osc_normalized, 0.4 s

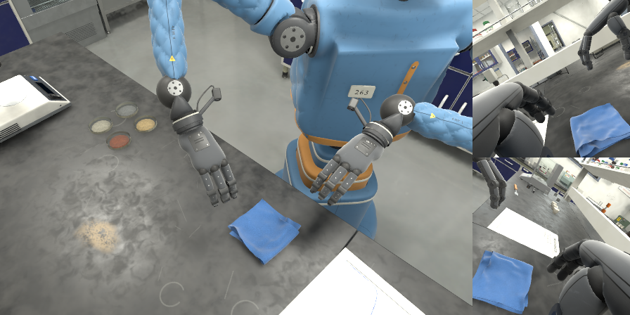R 415 -438 138, 12 15 -98, 90 40 18, 75, tips 16 1 124, 28 92 125, 6 92 125, -17 93 121. L 422 -196 126, 18 -41 -89, -70 59 -42, 75, tips 16 -1 123, 28 -92 125, 6 -93 124, -17 -92 122. Camera 870 -415 738, -66 2 -75, 4 100 -1

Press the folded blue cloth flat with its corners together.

done
